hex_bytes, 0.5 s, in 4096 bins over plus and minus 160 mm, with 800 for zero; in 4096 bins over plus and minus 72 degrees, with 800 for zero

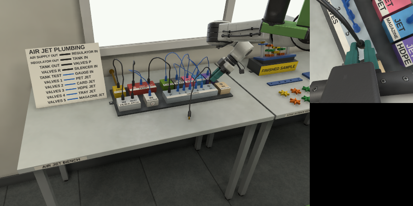R 336 658 1188, -62 79 -4, -6 1 100, 15. Base. Camera 755, 1 57 82, 100 -2 0

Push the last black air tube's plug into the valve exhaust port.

7F180881F7F47F9805FFF800800800
